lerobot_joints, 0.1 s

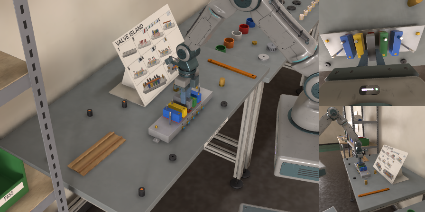R joints 4 41 -13 111 16 30 -9, 524 -118 89, 1 0 -100, -34 -94 0, 21. Torso joints 601. Base. Camera 297 1271 1148, 18 -77 -62, -97 -23 0
{"j1.pos": 4.2, "j2.pos": 40.6, "j3.pos": -12.7, "j4.pos": 110.7, "j5.pos": 16.4, "j6.pos": 30.0, "j7.pos": -8.5, "grip.pos": 19, "t1.pos": 601.1, "forward.pos": 0.0, "left.pos": 0.0, "turn_left.pos": 0.0}

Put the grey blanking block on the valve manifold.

{"j1.pos": 4.4, "j2.pos": 41.2, "j3.pos": -12.5, "j4.pos": 110.5, "j5.pos": 16.5, "j6.pos": 29.6, "j7.pos": -8.7, "grip.pos": 0, "t1.pos": 601.1, "forward.pos": 0.0, "left.pos": 0.0, "turn_left.pos": 0.0}
